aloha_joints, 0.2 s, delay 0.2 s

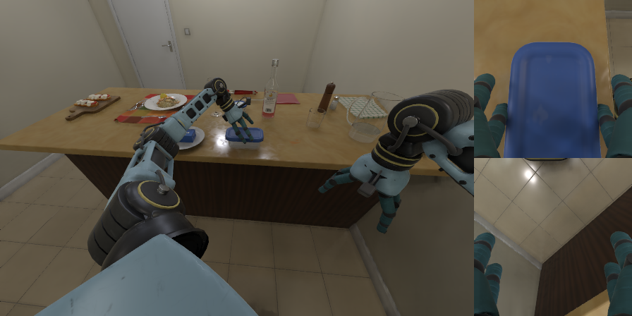R joints 92 2 -72 76 -92 108 164, 456 50 129, 0 0 -100, 0 100 0, 112, tips 19 -66 131, 19 66 131, -19 66 131, -19 -66 131. L joints 42 69 -18 68 -84 87 -146, 534 500 75, 42 -41 -81, -70 -71 0, 112, tips 19 67 132, 19 -66 131, -19 -56 133, -19 56 133. Torso joints 660. Camera 108 67 457, 48 57 -67, 77 -64 0
[0.732, 1.207, -0.314, 1.191, -1.475, 1.518, -2.541, 1.00, 0.019, 0.067, 0.132, 0.019, -0.066, 0.131, -0.019, -0.056, 0.133, -0.019, 0.056, 0.133, 1.607, 0.043, -1.255, 1.330, -1.613, 1.887, 2.856, 1.00, 0.019, -0.066, 0.131, 0.019, 0.066, 0.131, -0.019, 0.066, 0.131, -0.019, -0.066, 0.131, 0.660]

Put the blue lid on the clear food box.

[0.766, 1.209, -0.317, 1.191, -1.480, 1.544, -2.528, 1.00, 0.019, 0.067, 0.132, 0.019, -0.066, 0.131, -0.019, -0.057, 0.133, -0.019, 0.057, 0.133, 1.607, 0.045, -1.255, 1.332, -1.613, 1.887, 2.857, 1.00, 0.019, -0.066, 0.131, 0.019, 0.066, 0.131, -0.019, 0.066, 0.131, -0.019, -0.066, 0.131, 0.660]
